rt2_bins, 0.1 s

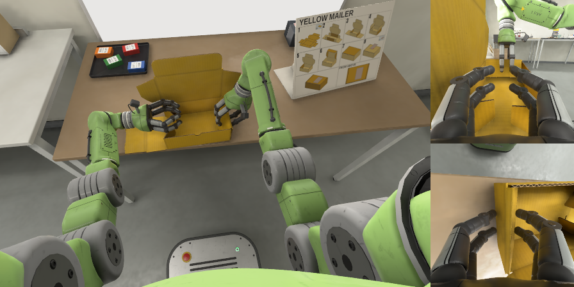R 561 -117 782, -1 29 -96, -4 96 29, 31, tips 18 -17 147, 18 31 146, -18 30 147, -18 -18 147. L 570 65 834, 4 -100 -2, -100 -4 -2, 26, tips 19 21 147, 18 -21 147, -18 -22 147, -18 21 147. Base. Camera 97 -9 1427, 49 -7 -87, -13 -99 0

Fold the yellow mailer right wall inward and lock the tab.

0 128 128 127 133 128 128 203 128 130 128 128 128 128 128 128 128 128 129 128 128 128 128 128 128 128 203 128 128 128 128 128 128 128 128 128 128 128 128 128 128 128
